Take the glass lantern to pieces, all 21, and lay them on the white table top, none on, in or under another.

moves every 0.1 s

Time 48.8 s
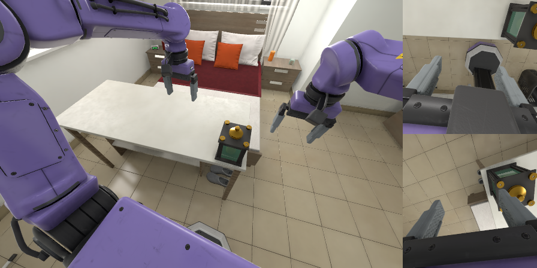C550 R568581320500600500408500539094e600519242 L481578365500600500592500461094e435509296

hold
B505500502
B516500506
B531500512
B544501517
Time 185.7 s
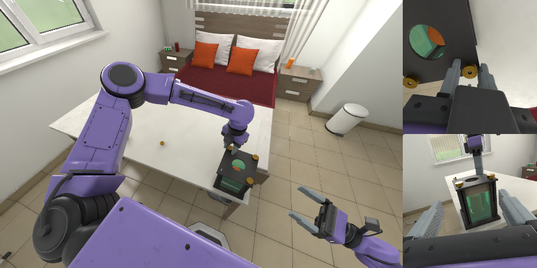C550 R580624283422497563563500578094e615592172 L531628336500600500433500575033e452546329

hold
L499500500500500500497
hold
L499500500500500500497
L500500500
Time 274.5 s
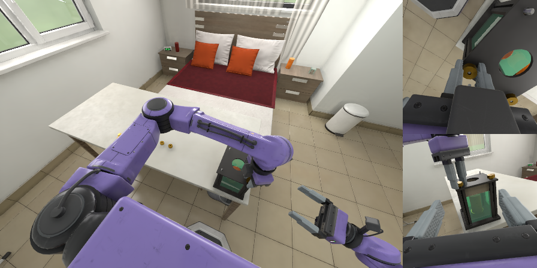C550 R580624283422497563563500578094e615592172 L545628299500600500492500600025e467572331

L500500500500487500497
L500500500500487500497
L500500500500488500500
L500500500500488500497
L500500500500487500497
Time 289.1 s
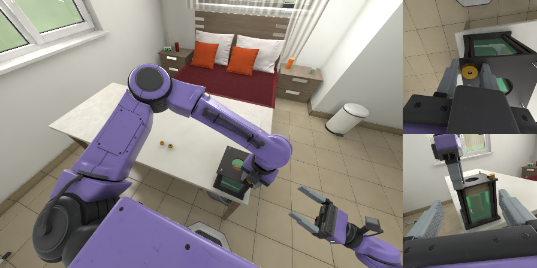C550 R580624283422497563563500578094e615592172 L545628299499600499431499572038e470546325

L500500500500560499500
L500501500500537500500
L500501500500515500500
L500500500
hold
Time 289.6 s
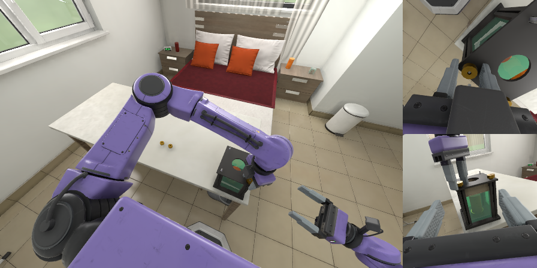C550 R580624283422497563563500578094e615592172 L545628299499600500478500598038e469552327

hold
L500500500500500500497
L500500500500500500497
hold
L500500500500500500497
hold
L500500500500500500497
L500500500500500500497
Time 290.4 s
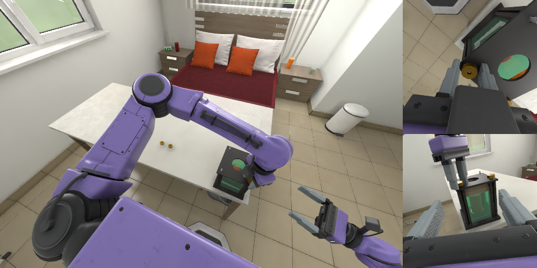C550 R580624283422496563563500578094e615592172 L545628300499600500478500598034e470552327

L500500500500500500497
L500500500500500500497
L499500500500500500497
L499500500500500500497
L500499500500500500497
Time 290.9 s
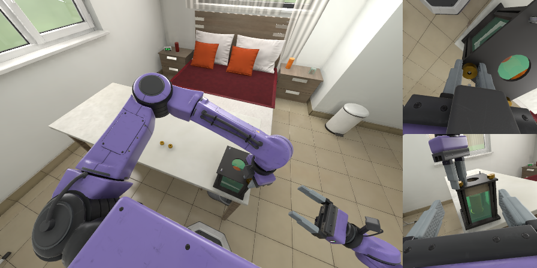C550 R580624283422496563563500578094e615592172 L545628300499600500478500598026e469552327

L500499500500500500497
L500500500500500500497
L500500500500500500497
hold
L500500500500500500497
L500500500500500500497
L500500500500500500497
L500500500500500500497
L500500500500500500497
L500500500500500500497
L500500500500500500497
L500500500500500500497
L500500500500500500497
L500500500500497500497
L500500500500479500497
L500500500500457500497
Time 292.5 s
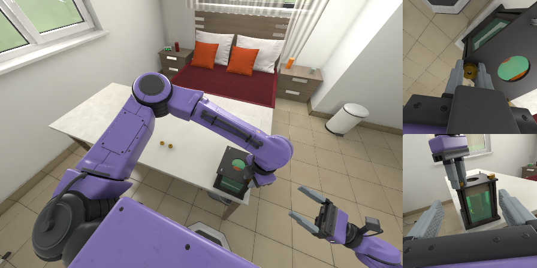C550 R580624283422497563563500578094e615592172 L545628299499600500471500596023e470551327

L500500500500440500500
L500500500500434500500
L500500500500433500500
L501500500500434500500
L501500500500434500500
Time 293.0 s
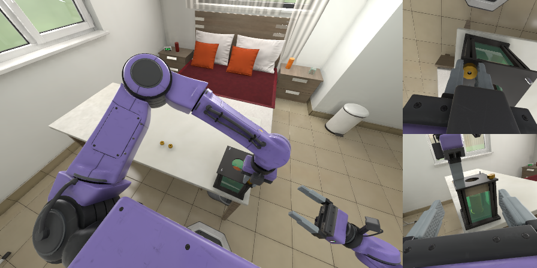C550 R580624283422497563563500578094e615592172 L545628299500600499404500529023e472537320

L501499500501434500500
L501499500501433501500
L501499500500433501500
L501499500500433500500
L501499499500433500500
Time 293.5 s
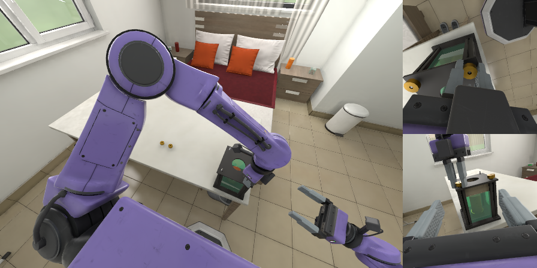C550 R580624283422497563563500578094e615592172 L545628299501600499427500431023e477525307

L500499499501433500500
L500499499501434500500
L500499500500448500500
L500500499500500500500
hold
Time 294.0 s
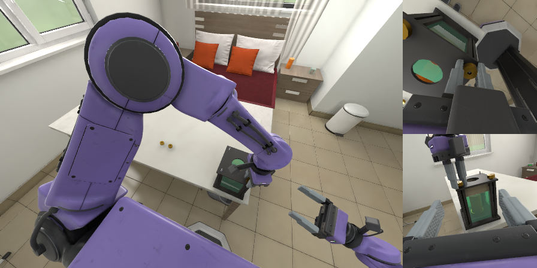C550 R580624283422496563563500578094e615592173 L545628300501600500497500400023e481518295

hold
hold
hold
L500500500500500500515
hold
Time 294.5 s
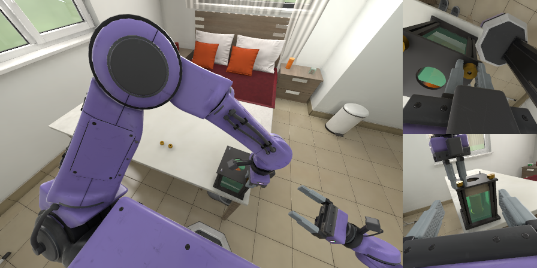C550 R580624283422497563563500578094e615592172 L545628299501600500482500402035e480519297

hold
hold
hold
Le494508517
Le488517533
L500500500e484525543
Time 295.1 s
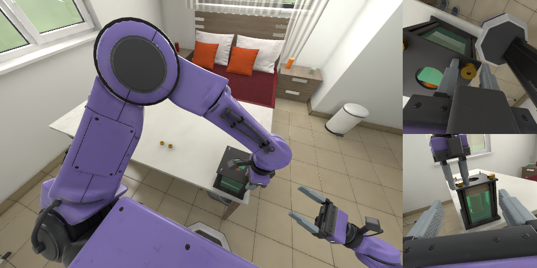C550 R580624283422496563563500578094e615592173 L545628299501600500482500402038e478521302

Le484530542
Le485534540
Le486538537
Le487541534
Le488544530
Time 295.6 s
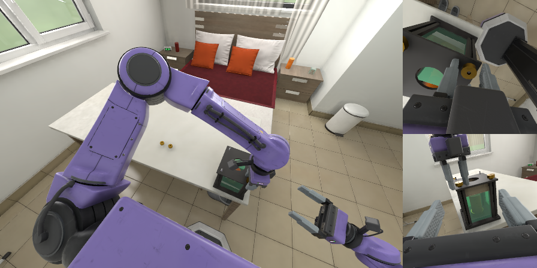C550 R580624283423497563563500578094e615592172 L545628299501600500482500402038e471537320

Le491547526
Le491549523
Le492550519
Le494541513
hold
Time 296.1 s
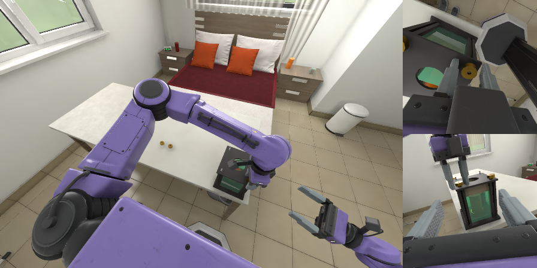C550 R580624283423497563563500578094e615592172 L545628299501600500482500402038e467558330

hold
hold
L500500500500502500500
L500500500500520500500
L500500500500544500500
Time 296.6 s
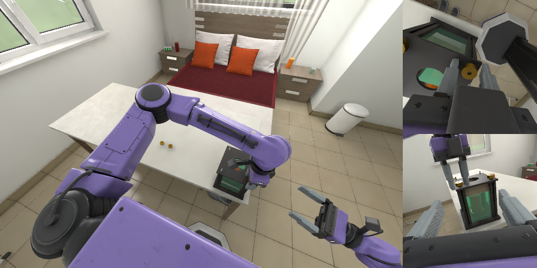C550 R580624283422496563563500578094e615592172 L545628300501600500476500403038e467560330

L500500499500563500500
L500500499500570500500
L499500500500572500500
L499500500500572500500
L499500500500572500500
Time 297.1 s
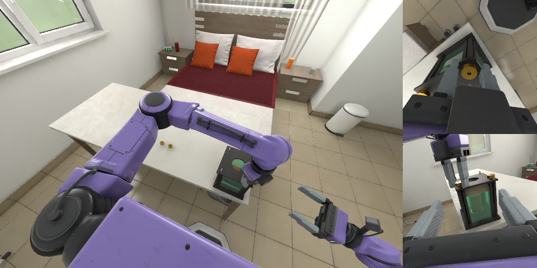C550 R580624283422497563563500578094e615592172 L545628299500600499404500473038e467568331

L500500500500572500500
L501500500500572500500
L500500500501572500500
L500500500500572500500
L499500500500572500500
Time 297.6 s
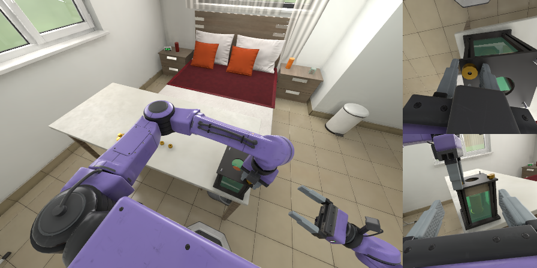C550 R580624283422497563563500578094e615592172 L545628299499600499434500575038e468576331

L499500500500572500500
L500500501500571499500
L500500501500552500500
L500500500500527500500
L500499500500509500500
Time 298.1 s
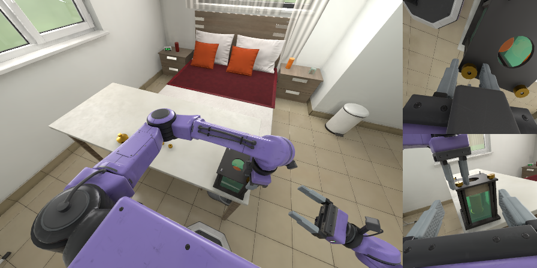C550 R580624283422497563563500578094e615592172 L545628300499600500518500598038e468582330

hold
hold
hold
L500500500500499500497
hold
hold
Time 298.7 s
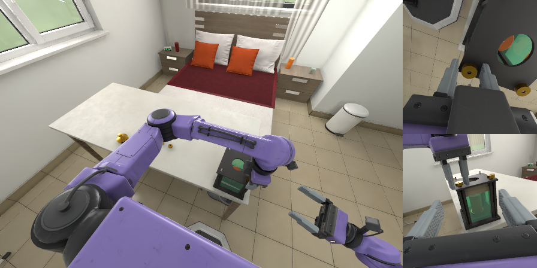C550 R580624283422496563563500578094e615592172 L545628300499600500520500598038e468582330

hold
hold
L499500500500500500497
L499500500500500500497
hold
L500500500500500500497
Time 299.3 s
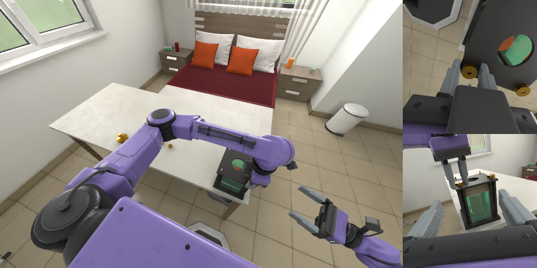C550 R580624283422497563563500578094e615592172 L545628300499600500520500598033e468582330

hold
L500500500500500500497
hold
L500500500500500500497
hold
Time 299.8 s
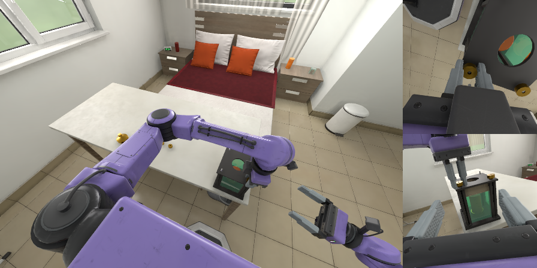C550 R580624283422496563563500578094e615592172 L545628300499600500520500598024e468582330

L500500500500500500497
hold
L500500500500500500497
L500500500500500500497
L500500500500500500497
L500500500500500500497
L500500500500500500497
L500500500500500500497
L500500500500500500497
L500500500500500500497
L500500500500500500497
L500500500500499500497
L500500500500481500497
L500500500500458500497
L500500500500440500500
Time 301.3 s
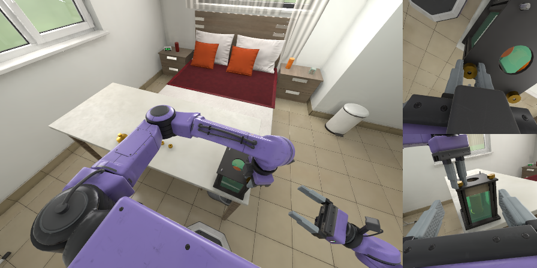C550 R580624283422497563563500578094e615592172 L545628299499600500488500599023e468579331

L500500500500433500500
L500500500500431500500
L500500499500431500500
L501500499500431500500
L501500499500431500500
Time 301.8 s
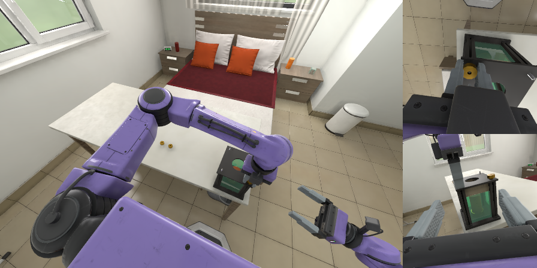C550 R580624283422497563563500578094e615592172 L545628299500600499407500537023e468563330

L501500499500432500500
L501499499500432501500
L501499499500431501500
L500499499500431500500
L501499499500431500500
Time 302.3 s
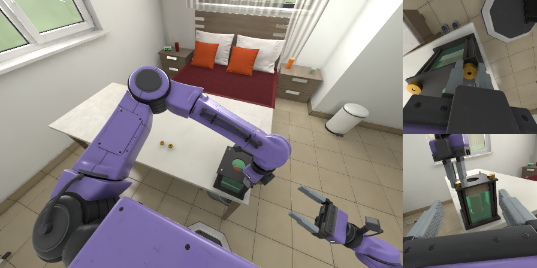C550 R580624283422497563563500578094e615592172 L545628299501600499424500435023e469547326

L500499499500432500500
L500499499500431500500
L500499499500431500500
L500499499500440500500
L500499499500463500500
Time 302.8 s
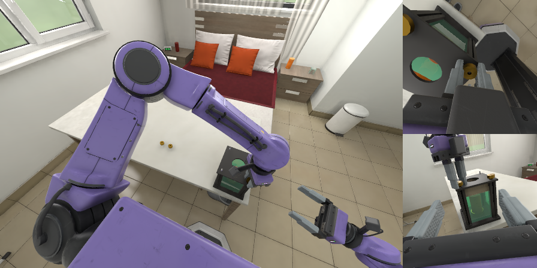C550 R580624283422496563563500578094e615592172 L545628300502600500515500401023e473532315

L500499499500484501500
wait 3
L500499499500500500500
L500498499
L500498499500500500497
L500498499500500500497
L500498499500500500497
L500498499500500500497
L500498499500500500497
L500498499500500500497
L500498499500500500497
L500498499500500500497
L500498499500500500497
L500498499500500500497
L500498499500500500497
L500500499500500500515
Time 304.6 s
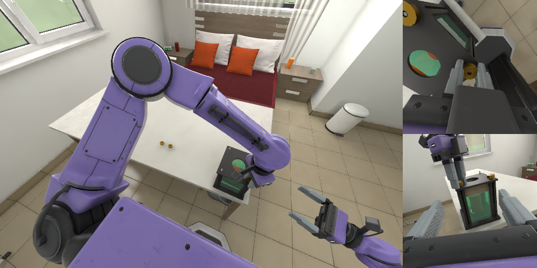C550 R580624283422497563563500578094e615592172 L545628299501600500522500403023e474530313

hold
L499500500
hold
hold
hold
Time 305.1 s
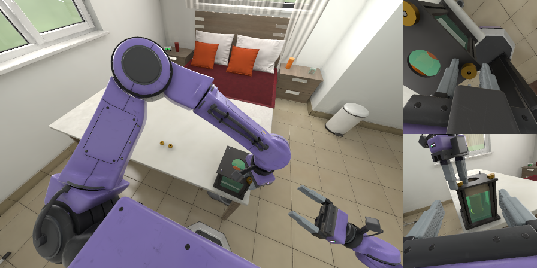C550 R580624283422496563563500578094e615592172 L545628299501600500522500403038e474530313

L500500500500504500500
L500500500500525500500
L500500500500548500500
L500500500500565500500
L500500501500570500500
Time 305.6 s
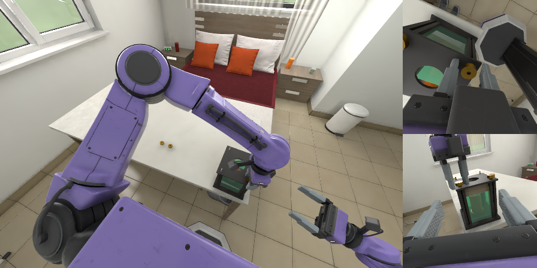C550 R580624283422497563563500578094e615592172 L545628299501600500474500403038e472534318

L500500501500571500500
L500500500500571500500
L500500500500572500500
L499500500500572500500
L499500500500572500500
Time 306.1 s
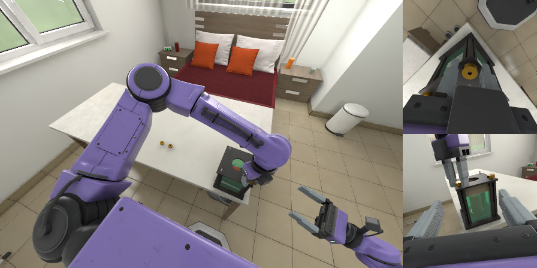C550 R580624283422497563563500578094e615592172 L545628299500600499405500470038e470546325

L499501500500571500500
L500501500500571500500
L500500500500571500500
L500500500500571499500
L499500500500567499500
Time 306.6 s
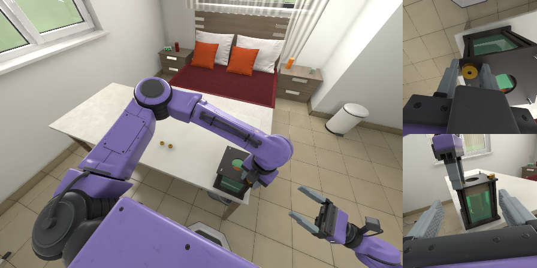C550 R580624283422497563563500578094e615592172 L545628299499600500440500580038e469556329

L499500499500547500500
hold
L500500500500507500500
hold
hold
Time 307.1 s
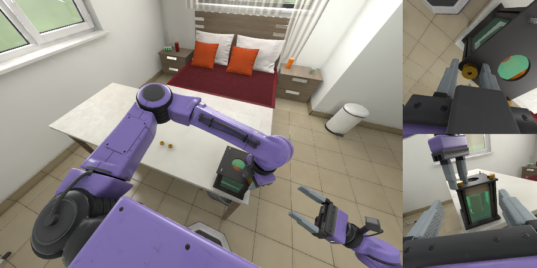C550 R580624283422496563563500578094e615592172 L545628299499600500478500598038e468560330

hold
L500500500500499500497
hold
L500500500500500500497
hold
L500500500500500500497
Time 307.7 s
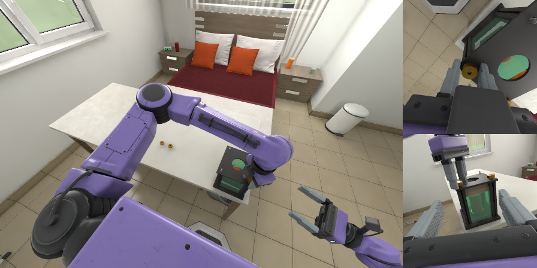C550 R580624283422496563563500578094e615592172 L545628299499600500478500597032e468560330

hold
L500500500500500500497
hold
L499500500500500500497
hold
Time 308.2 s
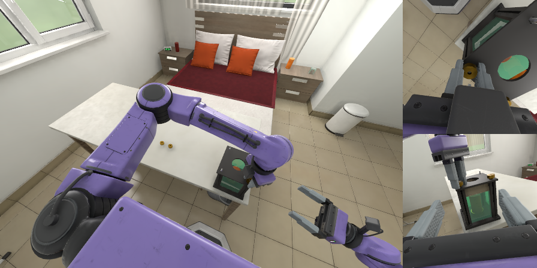C550 R580624283422496563563500578094e615592172 L545628299499600500478500597024e468560330

L499500500500500500497
hold
L500500500500500500497
L500500500500500500497
L500500500500500500497
L500500500500500500497
L500500500500500500497
L499500500500500500497
L499500500500500500497
L499500500500500500497
L500500500500500500497
L500500500500488500497
L500500500500465500497
L499500499500446500500
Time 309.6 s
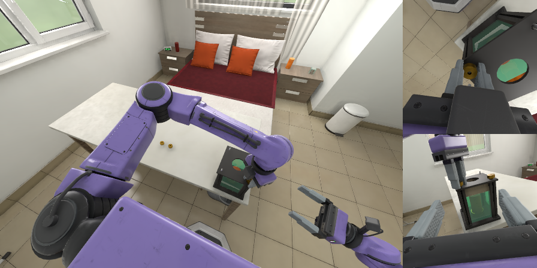C550 R580624283422497563563500578094e615592172 L545628299499600500462500593023e469557329

L500499499500436500500
L500499499500434500500
L500499499500433500500
L500499499500433500500
L500499499500433501500
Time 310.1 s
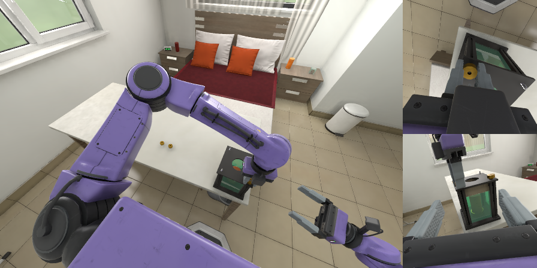C550 R580624283422497563563500578094e615592172 L545628299500600499401500516023e470543323

L500499499500434501500
L500499499500434500500
L500499499500433500500
L500499499500433500500
L500499499500433501500
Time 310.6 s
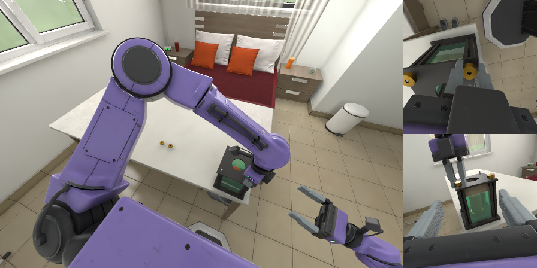C550 R580624283422497563563500578094e615592172 L545628299501600499437500422023e474529312

L500499499500434501500
L500499499500434500500
L500499499500446500500
L500499499500468500500
hold
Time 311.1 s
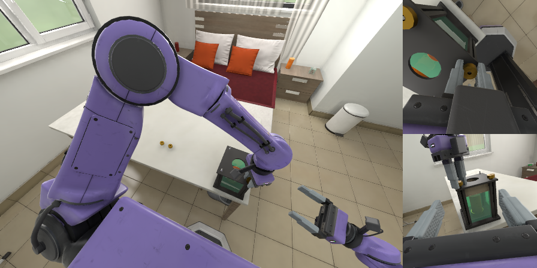C550 R580624283422496563563500578094e615592172 L545628300501600500520500402023e479520299

hold
hold
L500498500500500500500
hold
hold
L500500500500500500515
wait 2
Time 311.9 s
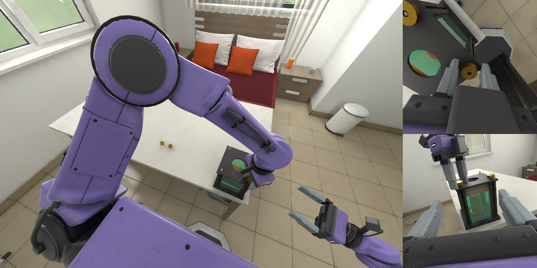C550 R580624283422496563563500578094e615592172 L545628300501600500523500403038e479520299

hold
hold
L499500500500511500500
L499500499500535500500
L500500500500557500500
L500500500500568500500
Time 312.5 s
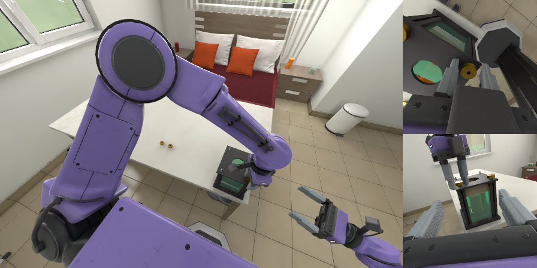C550 R580624283422496563563500578094e615592173 L545628299501600500487500401038e478522304

L500500501500570500500
L500500500500571500500
L500500500500571500500
L500500500500571500500
L499500501500571500500
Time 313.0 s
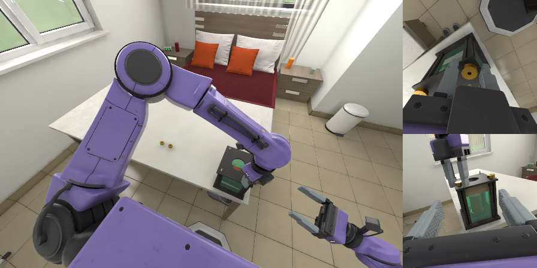C550 R580624283422497563563500578094e615592172 L545628299500600499405499468038e473533317

L499500500500571500500
L500500500500572500500
L500500500500572500500
L500500500500571500500
L499500500500571500500
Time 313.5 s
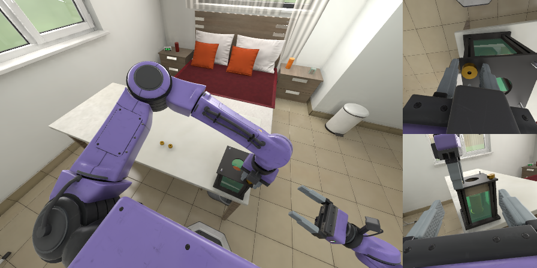C550 R580624283422497563563500578094e615592172 L545628299499600500430499571038e471545324

L499500500500560500500
L500500500500537499500
hold
L500500500500503500500
hold
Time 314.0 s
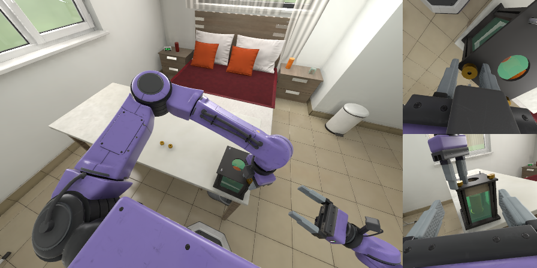C550 R580624283422497563563500578094e615592172 L545628299499600500477500597038e469550327

hold
L500500500500500500497
L500500500500500500497
L500500500500500500497
hold
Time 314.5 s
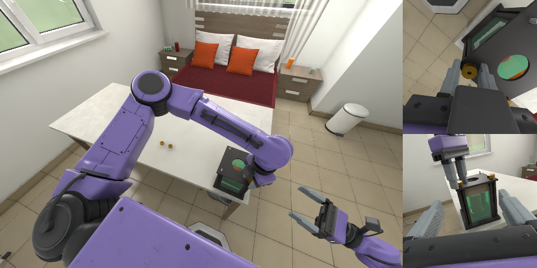C550 R580624283422497563563500578094e615592172 L545628300499600500477499597032e470550327

L499500500500500500497
hold
L500500500500500500497
hold
L500500500500500500497
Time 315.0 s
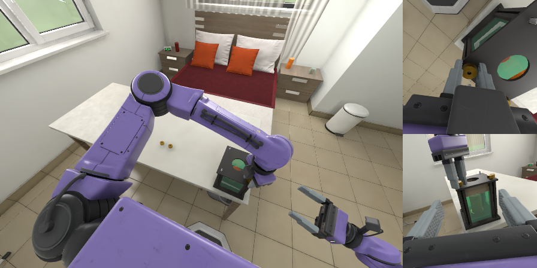C550 R580624283422497563563500578094e615592172 L545628300499600500477499597026e470550327

hold
L499500500500500500497
hold
L499500500500500500497
L500500500500500500497
L500500500500500500497
L500500500500500500497
L500500500500500500497
L500500500500500500497
L500500500500500500497
L500500500500500500497
L500500500500500500497
L500500500500497500497
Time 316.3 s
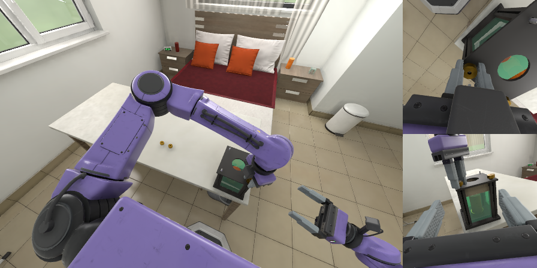C550 R580624283422497563563500578094e615592172 L545628299499600500477499597023e470550327

L499500500500479500497
L499500500500457500497
L499500500500440500497
L500499499500434500500
L500499499500433500500
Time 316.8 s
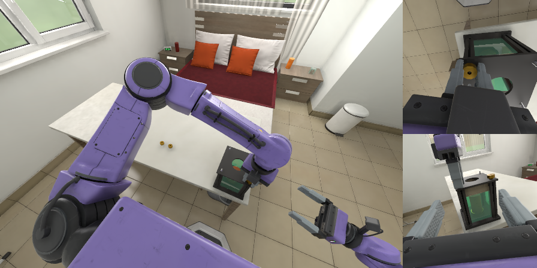C550 R580624283422496563563500578094e615592172 L545628299499600499417500556023e471541322

L500499499500434500500
L500499499500434500500
L500499499500433500500
L500499499500433500500
L500499499500433501500
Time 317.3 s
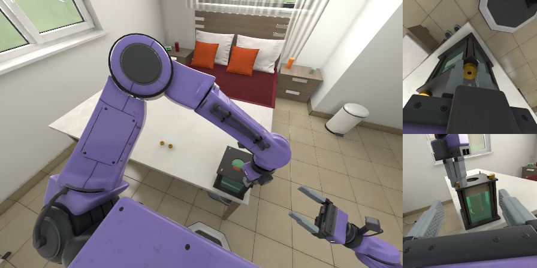C550 R580624283422497563563500578094e615592172 L545628299501600499410500456023e475528311

L500499499500434501500
L500499499500433501500
L500499499500433500500
L500499499500434500500
L500499499500448500500
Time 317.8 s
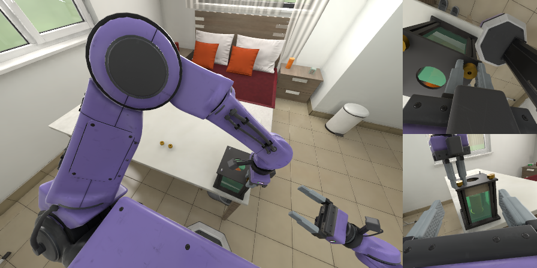C550 R580624283422497563563500578094e615592172 L545628299501600499483499402023e480518296

L500500500500500500500
hold
hold
hold
hold
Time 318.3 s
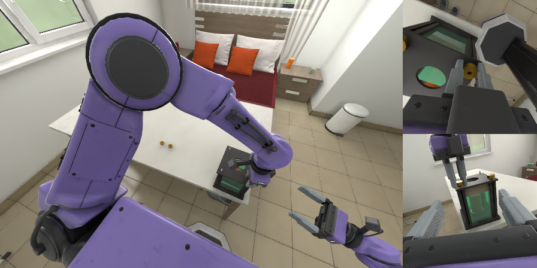C550 R580624283422497563563500578094e615592172 L545628300501600499483500401023e481518296

L500500500500500500515
hold
hold
hold
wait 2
Le494507517
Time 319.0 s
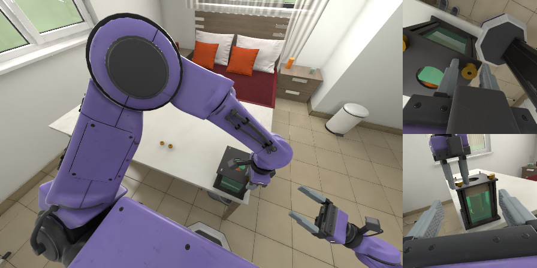C550 R580624283422496563563500578094e615592172 L545628300501600499483500401038e480518296

Le488516533
L500500500e484524543
Le483530543
Le484534541
Le485538539
